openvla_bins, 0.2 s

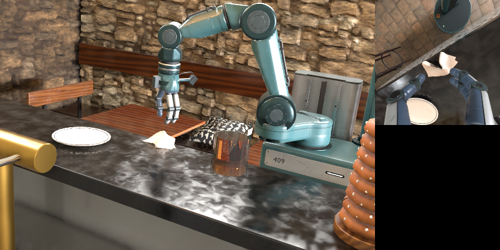R -63 -26 1306, -10 93 34, 51 34 -79, 44, tips 0 -30 122, 10 29 123, -10 28 123. Camera 435, 9 -95 -28

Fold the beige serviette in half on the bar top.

128 129 126 126 102 119 105 128 128 128 128 128 128 128 128 128
